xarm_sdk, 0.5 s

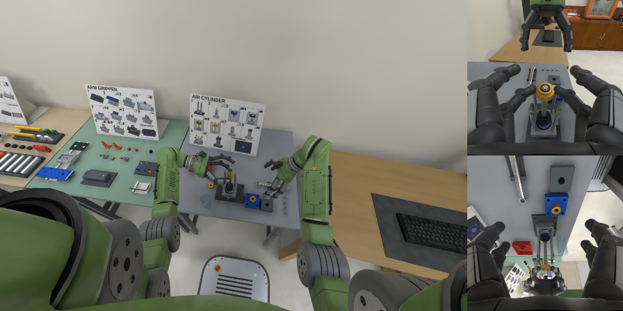R 457 -91 179, 0 41 -91, -100 0 0, 119, tips 18 -68 146, 18 68 147, -18 68 147, -18 -68 147. L 460 82 201, 0 -97 -26, -100 0 0, 73, tips 18 44 147, 18 -44 147, -18 -21 147, -18 22 147. Base. Camera 105 11 822, 58 8 -81, 14 -99 0
right.set_servo_cartesian([456.5, -91.2, 179.5, 180.0, 24.0, -90.0])
right.set_gripper_position(805)
right.move_thumb(18.1, -67.7, 146.2)
right.move_index(18.4, 67.8, 146.9)
right.move_middle(-18.4, 67.9, 146.5)
right.move_ring(-18.4, -68.1, 146.6)
left.set_servo_cartesian([459.7, 81.9, 200.6, 179.3, -75.1, -89.4])
left.set_gripper_position(489)
left.move_thumb(18.4, 44.3, 146.5)
left.move_index(18.4, -44.3, 146.6)
left.move_middle(-18.4, -21.3, 147.0)
left.move_ring(-18.4, 22.3, 146.7)
base.move(0.0, 0.0, 0.0)

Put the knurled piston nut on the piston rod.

right.set_servo_cartesian([456.5, -91.3, 179.4, 180.0, 24.0, -90.0])
right.move_thumb(18.0, -67.7, 146.2)
right.move_index(18.4, 67.4, 146.9)
right.move_middle(-18.4, 67.4, 147.3)
right.move_ring(-18.4, -67.4, 147.1)
left.set_servo_cartesian([460.4, 82.1, 157.3, 179.6, -74.9, -89.5])
left.set_gripper_position(492)
left.move_thumb(18.4, 44.5, 146.5)
left.move_index(18.4, -44.6, 146.6)
left.move_middle(-18.4, -13.0, 144.4)
left.move_ring(-18.4, 14.2, 144.3)
base.move(0.0, 0.1, 0.0)
